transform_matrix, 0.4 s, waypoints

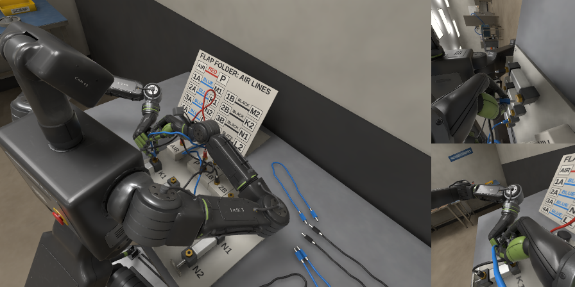R 303 91 171, -60 56 -57, 69 73 0, 3, tips 15 34 125, 16 59 125, 6 44 74, -10 40 65, -21 39 59. L 298 94 86, -16 -78 -61, 98 -17 -4, 0, tips 10 -37 123, 16 -57 126, 7 -45 63, -10 -43 56, -22 -42 51. Base. Camera -120 -462 826, 58 40 -71, 61 -79 6
right matrix: -0.415 0.687 -0.596 0.303 0.395 0.727 0.562 0.091 0.819 -0.003 -0.573 0.171; gripper: 0.003; thumb: 0.015 0.034 0.125; index: 0.016 0.059 0.125; middle: 0.006 0.044 0.074; ring: -0.010 0.040 0.065; little: -0.021 0.039 0.059
left matrix: 0.072 0.984 -0.161 0.298 0.608 -0.172 -0.775 0.094 -0.791 -0.042 -0.611 0.086; gripper: 0.000; thumb: 0.010 -0.037 0.123; index: 0.016 -0.057 0.126; middle: 0.007 -0.045 0.063; ring: -0.010 -0.043 0.056; little: -0.022 -0.042 0.051
base: 0.000 0.000 0.000

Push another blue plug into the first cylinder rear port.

right matrix: -0.414 0.686 -0.598 0.305 0.392 0.727 0.564 0.091 0.822 0.000 -0.570 0.188; thumb: 0.020 0.035 0.125; index: 0.016 0.060 0.125; middle: 0.006 0.044 0.075; little: -0.021 0.039 0.060
left matrix: -0.093 0.952 -0.293 0.301 0.648 -0.165 -0.743 0.095 -0.756 -0.259 -0.601 0.084; thumb: 0.019 -0.066 0.110; index: 0.022 -0.026 0.109; ring: -0.010 -0.044 0.055
